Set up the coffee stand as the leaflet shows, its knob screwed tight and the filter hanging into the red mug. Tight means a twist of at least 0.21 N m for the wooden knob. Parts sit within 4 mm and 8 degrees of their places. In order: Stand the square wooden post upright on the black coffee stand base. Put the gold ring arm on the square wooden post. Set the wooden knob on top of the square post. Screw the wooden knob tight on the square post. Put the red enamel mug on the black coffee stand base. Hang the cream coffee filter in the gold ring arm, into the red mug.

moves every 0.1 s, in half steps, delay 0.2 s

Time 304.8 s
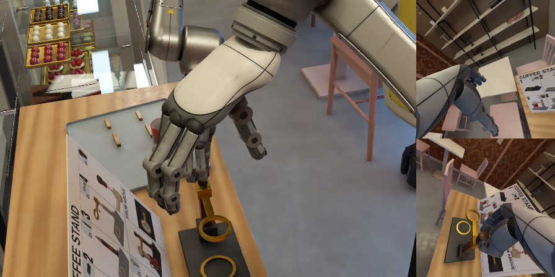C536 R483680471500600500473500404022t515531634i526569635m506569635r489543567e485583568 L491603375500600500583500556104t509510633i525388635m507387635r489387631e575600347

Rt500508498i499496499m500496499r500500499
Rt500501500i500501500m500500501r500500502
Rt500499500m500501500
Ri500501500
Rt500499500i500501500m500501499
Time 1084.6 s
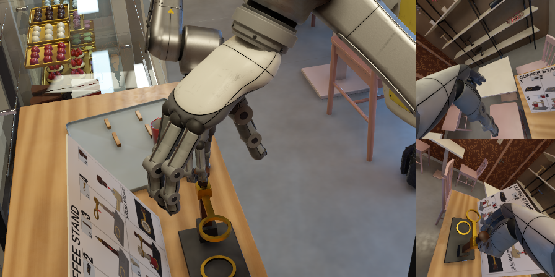C536 R483680471500600500473500404025t515529634i525570635m507570635r489543566e485583568 L491603374500600500583500556104t509510633i525388635m507387635r489387631e575600347

Rt500499500
Rt500497500i500504500m500504500
Rt499497500i500502500m500503500
Rt500498500m500503500
Ri500501500m500502500r500500502
Rt500499500i500502500m500502500r500500503
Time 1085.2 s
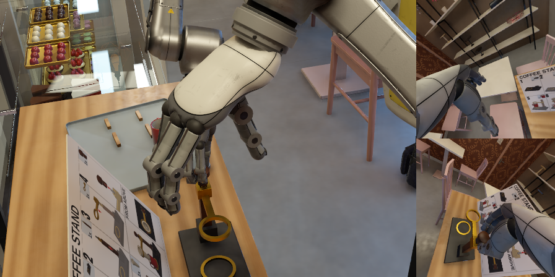C536 R483680471500600500473500404033t515526634i525574635m507575635r489544567e485583568 L491603374500600500583500556104t509510633i525388635m507387635r489387631e575600347

Rr500500503
Rr500500502
hold
Rt500502500i500498500m500497500r500500501
Rt501503501i500497501m500495500
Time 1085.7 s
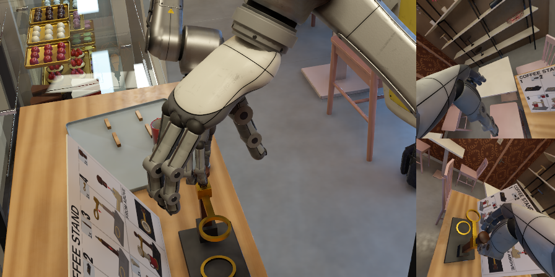C536 R483680471500600500473500404035t514525634i525576635m507577635r489543571e485583568 L491603374500600500583500556104t509510633i525388635m507387635r489387631e575600347

hold
Rt500503500i500496500m500495500
Rt501505500i500495500
Rt500504499i500497499m500499499
Rt501511497i499495498m499496498r500500498
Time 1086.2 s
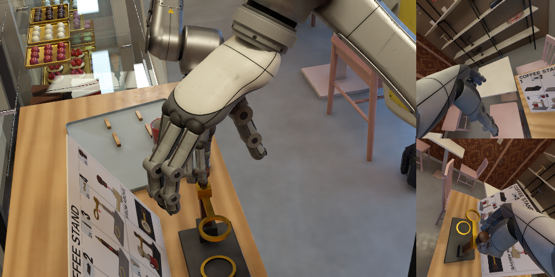C536 R483680471500600500473500404027t515528634i525572635m507571635r489544571e485583568 L491603375500600500583500556104t509510633i525388635m507387635r489387631e575600347

Rt502518495i499492498m499492497r500500497
Rt501515496i499493499m500493498r500500497
Rt501515496i499493498m500493498r500500497
Rt501515496i499493498r500500497
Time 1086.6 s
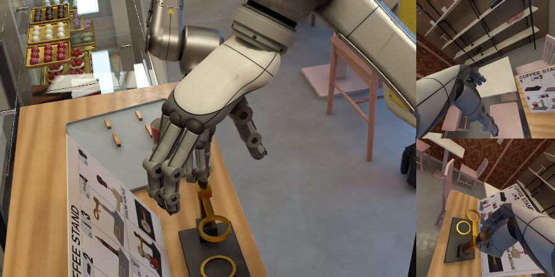C536 R483680471500600500473500404022t515531634i525569635m506569635r489544569e485583568 L491603375500600500583500556104t509510633i525388635m507387635r489387631e575600347

Rt501514496r500500497
Rt500514496i499494498m500494498r500500497
Rt500507498i500497499m500497499r500500499
Rt500500501i499500500m500499500r500500502
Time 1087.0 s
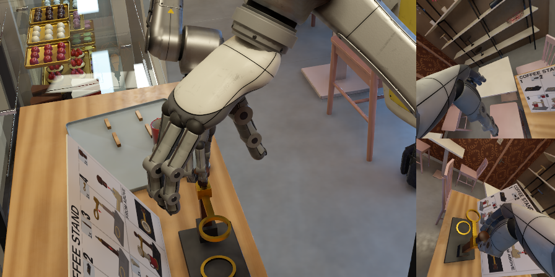C536 R483680471500600500473500404022t515531634i525569635m507569635r489544565e485583568 L491603375500600500583500556104t509510633i525388635m507387635r489387631e575600347

Rt500499500i500501500m500501500
hold
Rt500500499i500501500m500501500
Rt500499500i500501500m500502500
Rt499496500i500504500m500505500
Ri500504500
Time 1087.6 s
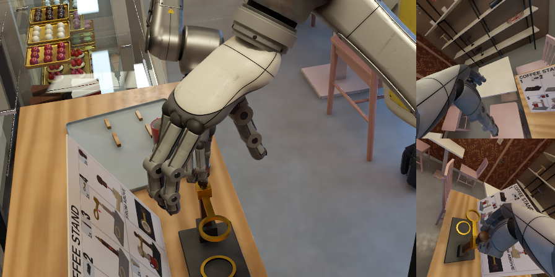C536 R483680471500600500473500404027t515528634i525571635m507571635r489544567e485583568 L491603374500600500583500556104t509510633i525388635m507387635r489387631e575600347

Ri500504500r500500501
Rt500499500r500500502
Ri500502500m500501500r500500503
Rr500500503
hold
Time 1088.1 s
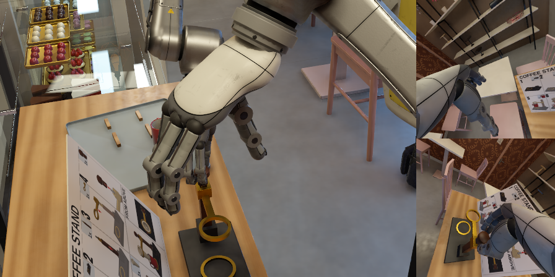C536 R483680471500600500473500404035t514525634i525575635m507576635r489544568e485583568 L491603374500600500583500556104t509510633i525388635m507387635r489387631e575600347

hold
Rt501504500i500497500m500497500r500500501
Rt501505500i500496500m500495500
Ri500496500
Rt501504500i500496500m500495500
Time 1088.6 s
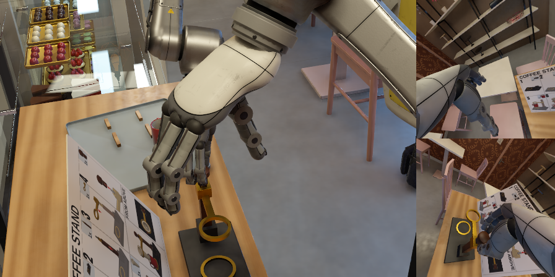C536 R483680471500600500473500404033t515526634i525575635m507575635r489544571e485583568 L491603374500600500583500556104t509510633i525388635m507387635r489387631e575600347

Rt500499500i500496500
Rt500503499i500499500m500499499
Rt501512497i500497499m500496498r500500497
Rt501514497i499497499m500496498
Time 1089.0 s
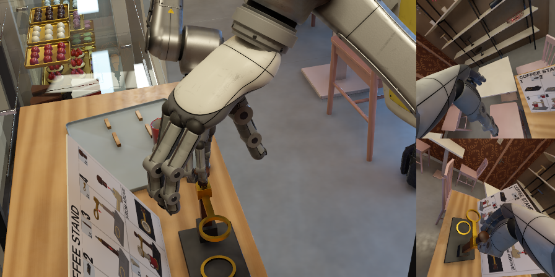C536 R483680471500600500473500404026t515528634i525570635m507570635r489544571e485583568 L491603375500600500583500556104t509510633i525388635m507387635r489387631e575600347

Rt501511498r500500497
Rt501512497i499496499m500495498r500500497
Rt501514496i499494498m500493498r500500497
Rt501514496r500500497
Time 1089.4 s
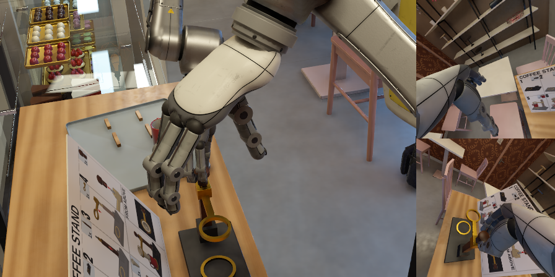C536 R483680471500600500473500404023t515531634i525570635m507570635r489544568e485583568 L491603375500600500583500556104t509510633i525388635m507387635r489387631e575600347

Rt501516495i499492498m499491497r500501497
Rt500508498i500496499m500496499r500500499
Rt500500501i500501500m500501500r500500502
Rt500499500
Ri500502500m500501500
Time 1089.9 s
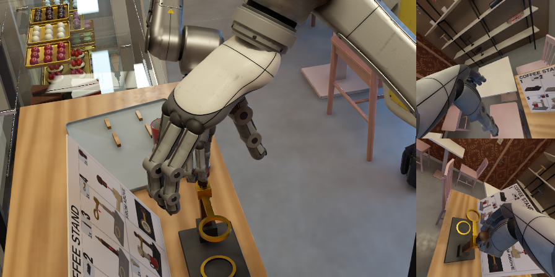C536 R483680471500600500473500404024t515530634i525570635m507570635r489544565e485583568 L491603375500600500583500556104t509510633i525388635m507387635r489387631e575600347

Rt500500499m500501500
Rt500500499i500502500m500502500
Rt500497500i500503500m500504500
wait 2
Rt500498500i500501500m500501500r500500502
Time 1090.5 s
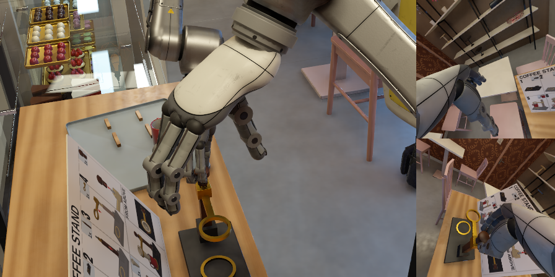C536 R483680471500600500473500404030t515528634i525574635m507574635r489544567e485583568 L491603374500600500583500556104t509510633i525388635m507387635r489387631e575600347

Ri500502500m500501500r500500503
Rm500501500r500500503
Rr500500503
Rm500501500
Rt500503500i500498500m500497500
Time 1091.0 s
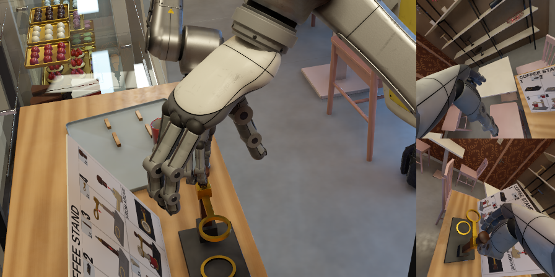C536 R483680471500600500473500404035t514525634i525576635m507576635r489544570e485583568 L491603374500600500583500556104t509510633i525388635m507387635r489387631e575600347

Rt501504500i500497500m500496500
Rm500496500
Rt500503500i500497500m500495500
Rt500503500i500497500
Rt500498500
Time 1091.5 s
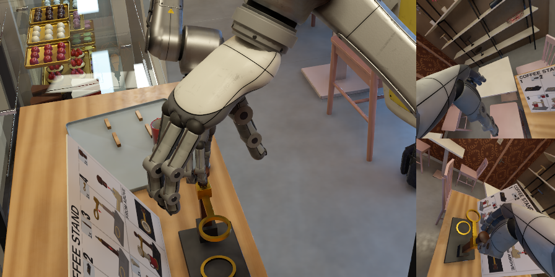C536 R483680471500600500473500404028t515529634i525574635m507572635r489544571e485583568 L491603375500600500583500556104t509510633i525388635m507387635r489387631e575600347

Ri500497501m500501500
Rt500504499i500501500m500498499
Rt501511498i500498499m500495498r500500497
Rt501512498i500498499m500494498
Rt501510498r500500497
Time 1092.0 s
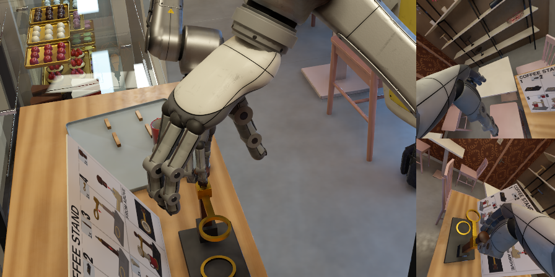C536 R483680471500600500473500404025t515530634i525571635m507570635r489544571e485583568 L491603374500600500583500556104t509510633i525388635m507387635r489387631e575600347

Rt501512497i499496499m499493498r500500497
Rt501514496i499495498m499492497r500500497
Rt501515496i499494498r500500497
Rt501516496m500491497r500501497
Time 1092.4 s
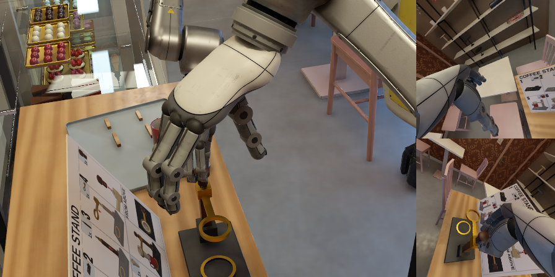C536 R483680471500600500473500404023t515531634i525570635m506569635r489544566e485583568 L491603375500600500583500556104t509510633i525388635m507387635r489387631e575600347

Rt500508499i500497500m500496499r500500499
Rt500499500i500500501m500500501r500500502
Ri500501500m500501500
hold
Rt500500499i500502499m500501499
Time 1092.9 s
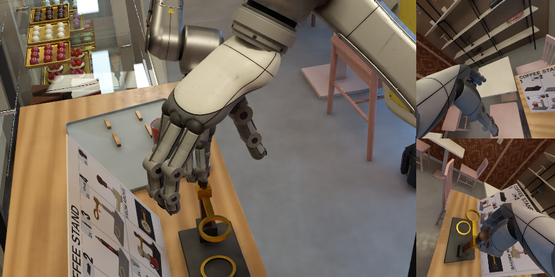C536 R483680471500600500473500404025t515530634i525570635m506570636r489544565e485583568 L491603375500600500583500556104t509510633i525388635m507387635r489387631e575600347

Rt500499500i500502500m500502500
Rt500497500i500503500m500504500
hold
hold
Rt500499500i500502500m500502500r500499502
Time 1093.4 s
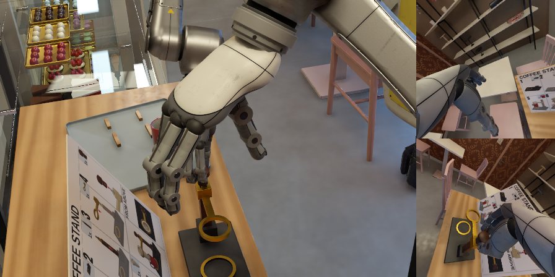C536 R483680471500600500473500404030t515527634i525573635m506573635r489544566e485583568 L491603374500600500583500556104t509510633i525388635m507387635r489387631e575600347

Rt500499500i500502501m500502500r500499504
hold
hold
Ri500501500r500500501
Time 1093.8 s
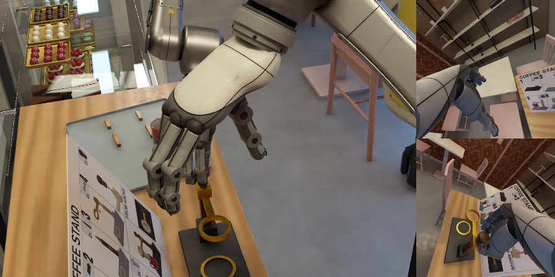C536 R483680471500600500473500404034t515526634i525576635m506576635r489543570e485583568 L491603374500600500583500556104t509510633i525388635m507387635r489387631e575600347

Rt500503500i500497500m500497500r500500501
Rt501504501i500495500m500495500
hold
Rt501504500i500495500m500495500
Rt500502500i500499500m500499500
Rt501510498i500496499m500497499r500501498
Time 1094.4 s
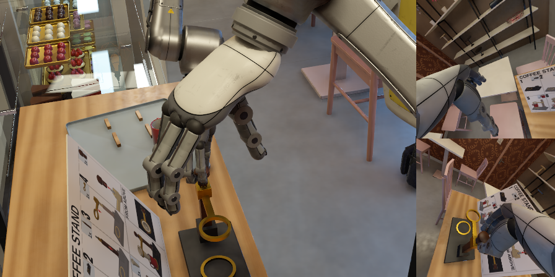C536 R483680471500600500473500404028t515528634i525572635m506572635r489543571e485583568 L491603375500600500583500556104t509510633i525388635m507387635r489387631e575600347

Rt502518494i499492497m500493496r500500497
Rt502521493i499491497m500491496r500500497
Rt501518494m500492497r500500497
Rt502520494i498490497m500490497r500500497
Rt502521494i498489497r500500497
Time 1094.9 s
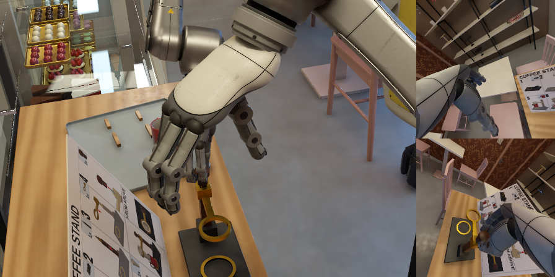C536 R483680471500600500473500404022t515532634i526569635m506570634r489543569e485583568 L491603375500600500583500556104t509510633i525388635m507387635r489387631e575600347

Rt502521493r500500497
Rt501520494i499490498m500491497r500501497
Rt501510498i499495499m500496499r500500499
Rt500501500i500500499m499500500r500500502
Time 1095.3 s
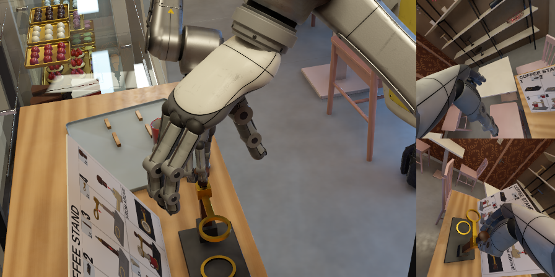C536 R483680471500600500473500404022t515531634i525569635m507569635r489544564e485583568 L491603374500600500583500556104t509510633i525388635m507387635r489387631e575600347

Rt500499500i500501500m500501500
Ri500501500
Ri500501500m501501500
Rt500500499i500501500m500501500
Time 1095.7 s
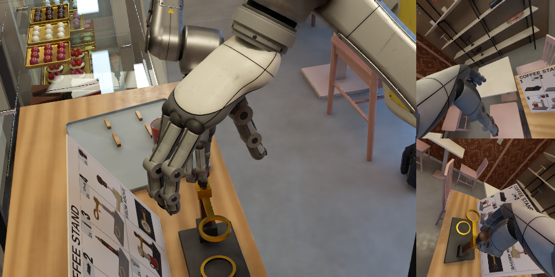C536 R483680471500600500473500404026t515529634i526570635m507571635r489544566e485583568 L491603374500600500583500556104t509510633i525388635m507387635r489387631e575600347

Rt499496500i500505500m500505500
Rt499495500i500505500m500506500r500500503
Rm500504500r500500504
Rt500498500i500502500r500500504
Rr500500503
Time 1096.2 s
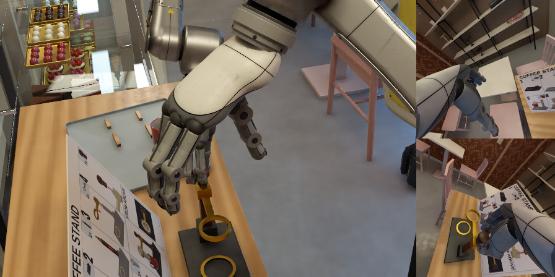C536 R483680471500600500473500404034t514525634i526575635m507576635r489544567e485583568 L491603374500600500583500556104t509510633i525388635m507387635r489387631e575600347

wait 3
Rt501504500i500497500m500497500
Rt501505500i500496500m500495500
Ri500496500
Rt501504500i500496500m500495500
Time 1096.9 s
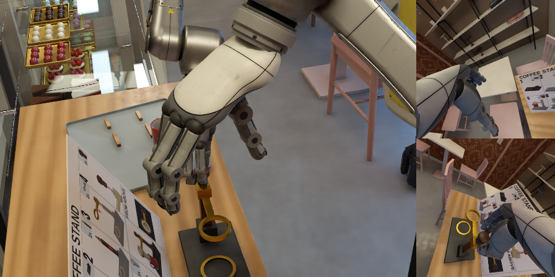C536 R483680471500600500473500404033t515526634i526575635m507575635r489544571e485583568 L491603374500600500583500556104t509510633i525388635m507387635r489387631e575600347

Rt501504500i500496500
Rt500503500i500499500m500499500
Rt501511497i499496499m500495498r500500498
Rt502520494i499492498m500491496r500500497
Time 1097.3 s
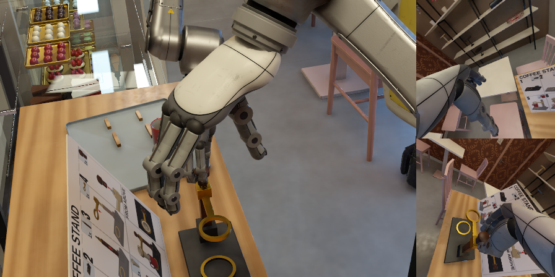C536 R483680471500600500473500404025t515530634i526570635m507571636r489544571e485583568 L491603375500600500583500556104t509510633i525388635m507387635r489387631e575600347

Rt502521493i499491497m499490496r500500497
Rt501514496i499493498m499492497r500500497
Rt501513497r500500497
Rt501513497m500493498r500500497
Rt501513497i499494499r500500497
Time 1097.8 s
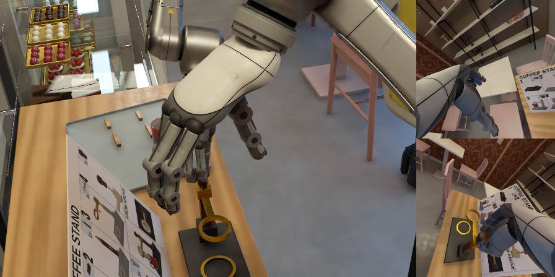C536 R483680471500600500473500404022t515531634i526569635m506570635r489544567e485583568 L491603375500600500583500556104t509510633i525388635m507387635r489387631e575600347

Rt500507498i500497499m500497499r500500499
Rt500501500i500501500m500500499r500500502
Rt500500499m500501500
Rt500499500i500501500m500501500
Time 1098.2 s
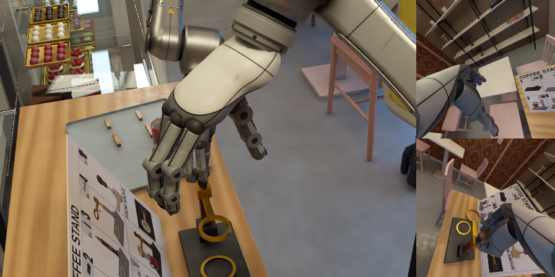C536 R483680471500600500473500404023t515531634i526569635m506570635r489544564e485583568 L491603374500600500583500556104t509510633i525388635m507387635r489387631e575600347

Ri500501500m500501500
Rt500499500i500502500m500502500
Rt499496500i500505500m500505500
Rt499495500r500500502
Rt499497500r500500503
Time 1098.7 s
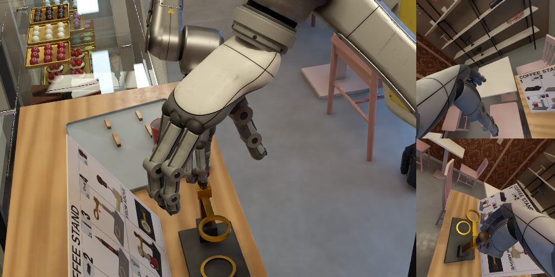C536 R483680471500600500473500404028t515528634i526572635m506572635r489544567e485583568 L491603374500600500583500556104t509510633i525388635m507387635r489387631e575600347

Ri500502500r500500504
hold
hold
Rm501501500
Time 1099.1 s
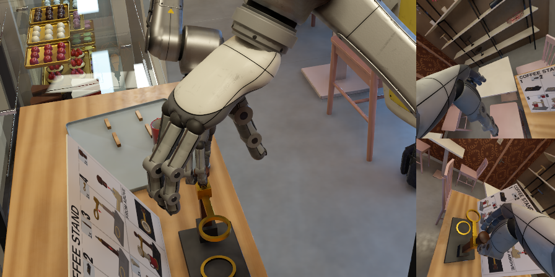C536 R483680471500600500473500404036t514525634i526576635m506576635r489544570e485583568 L491603374500600500583500556104t509510633i525388635m507387635r489387631e575600347

hold
Rt501504500i500497500m500497500
Rt501505500i500496500m500495500
Ri500496500
Rt501504500i500496500m500495500
Rt501504500i500496500
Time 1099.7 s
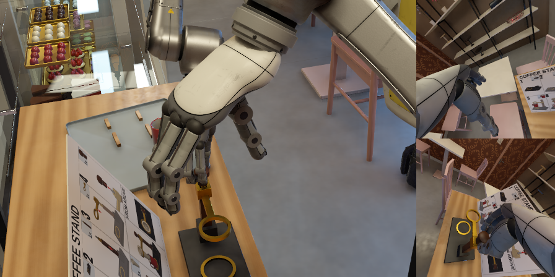C536 R483680471500600500473500404029t515528634i526573635m507573635r489544571e485583568 L491603374500600500583500556104t509510633i525388635m507387635r489387631e575600347

Rt500504499i500499500m500498499
Rt501512497i499496499m500495498r500500498
Rt502521493i498492497m499491496r500500497
Rt502522493i499491497m499490496r500500497
Rt501516496i499493498m500491497r500500497
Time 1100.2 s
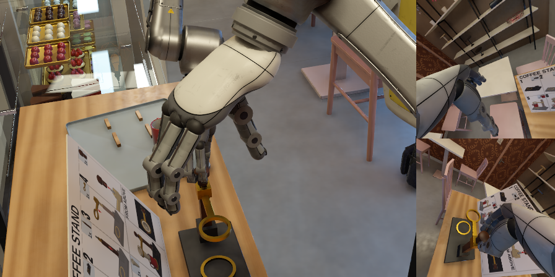C536 R483680471500600500473500404023t515531634i525570635m507570635r489544569e485583568 L491603375500600500583500556104t509510633i525388635m507387635r489387631e575600347

Rt501515496r500500497
Rt501515496r500500497
Rt501515496i499494499r500501497
Rt500508498i500497499m500496498r500500499
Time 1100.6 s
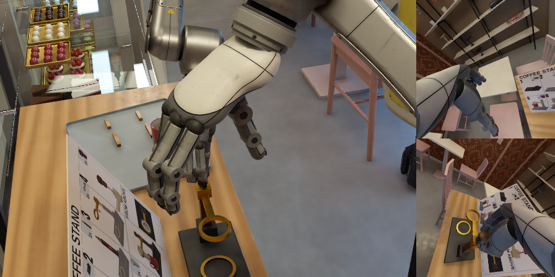C536 R483680471500600500473500404022t515531634i525569635m507570635r489544566e485583568 L491603375500600500583500556104t509510633i525388635m507387635r489387631e575600347

Rt500501500i500500499m499500500r500500502
Rt500499500i500501500m500501500
hold
Rt500499500i500501501m500501500
Ri500502500m500501500
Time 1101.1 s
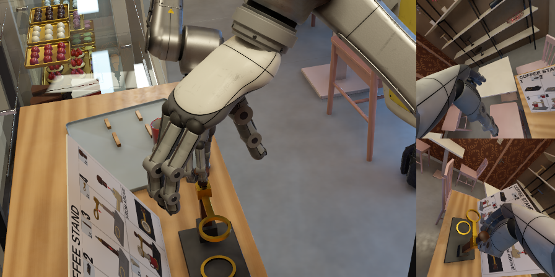C536 R483680471500600500473500404025t515529634i526571635m507571635r489544566e485583568 L491603374500600500583500556104t509510633i525388635m507387635r489387631e575600347

Rt499497500i500504500m500505500
Rt499496500i500503500m500504500
hold
Ri500501500m500501500r500499502
Ri500502500m500501500r500499503
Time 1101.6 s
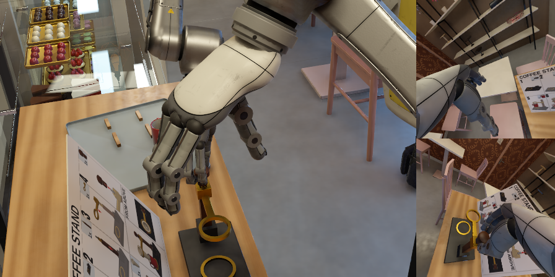C536 R483680471500600500473500404034t514525634i526574635m507576635r489544567e485583568 L491603374500600500583500556104t509510633i525388635m507387635r489387631e575600347

Rr500500504
hold
Rr500500502
hold
hold
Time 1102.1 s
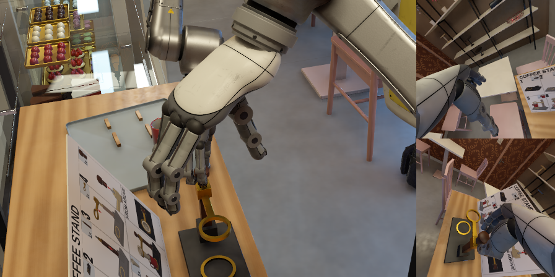C536 R483680471500600500473500404036t514525634i526576635m507576635r489543571e485583568 L491603374500600500583500556104t509510633i525388635m507387635r489387631e575600347

Rt501504500i500497500m500497500
Rt501505500i500496500m500495500
Rt501505500i500496500m500495500
Rt501504500i500496500m500495500
Rt500501500i500501500m500499500
Rt501509498i499497500m500497499r500500499
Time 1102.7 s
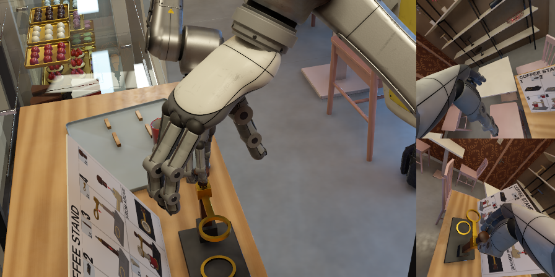C536 R483680471500600500473500404027t515529634i526572635m507572635r489543571e485583568 L491603375500600500583500556104t509510633i525388635m507387635r489387631e575600347

Rt501516495i499494498m500493497r500500497
Rt501510497i499496499m500496498
Rt500509497i500497499m500495498r500500497
Rt500512497i500496499m500494498r500500497
Rt501514496i499495498m500493497r500500497
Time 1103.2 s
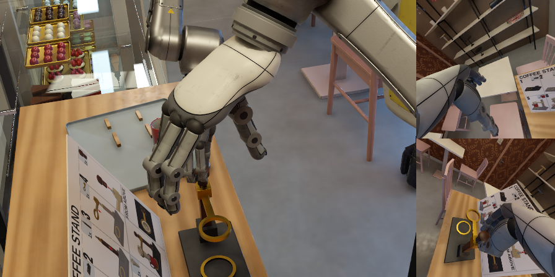C536 R483680471500600500473500404023t515531634i525570635m507571635r489543568e485583568 L491603375500600500583500556104t509510633i525388635m507387635r489387631e575600347

Rt501514496r500500497
Rt501516496i499494499m499492497r500501497
Rt500508498i500497500m500496499r500500499
Rt500499500i501500500m500500501r500500502
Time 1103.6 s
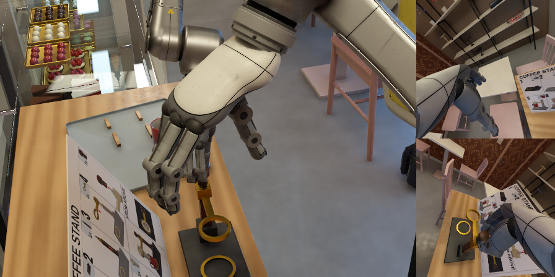C536 R483680471500600500473500404023t515532634i525570634m507570635r489544564e485583568 L491603375500600500583500556104t509510633i525388635m507387635r489387631e575600347

Ri500501500m500501500
hold
Rt500500499i500501500m500501500
Rt500499500i500502500m500502500
Rt500497500i500504500m500504500
Ri500502500
Ri500502500
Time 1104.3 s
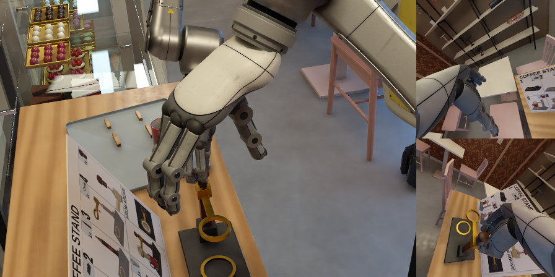C536 R483680471500600500473500404028t515528633i526572635m507572635r489544566e485583568 L491603374500600500583500556104t509510633i525388635m507387635r489387631e575600347

Ri500501500m500502500r500500503
Rt500499500i500502500r500500504
hold
Rt500499500r500500502
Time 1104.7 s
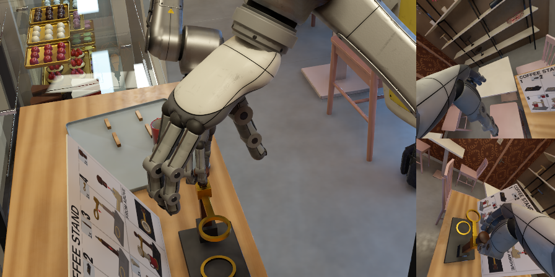C536 R483680471500600500473500404033t515526634i525575635m507576635r489543568e485583568 L491603374500600500583500556104t509510633i525388635m507387635r489387631e575600347

hold
Rt500502500i500498500m500497500r500500501
Rt500503500i500497500m500496500
Rm500496500
Rt500503500i500497500m500496500
